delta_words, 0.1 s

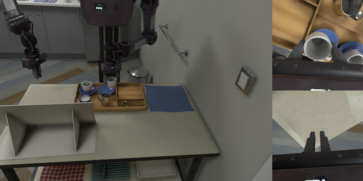R -498 594 915, 0 100 0, -41 0 -91, 11. L -107 655 999, 0 100 0, -90 0 -43, 61. Base. Camera 758, 4 58 81, 100 -7 0

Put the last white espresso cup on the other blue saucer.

R right 0 L left 15 away 8 cw 6 close 5 B500500500
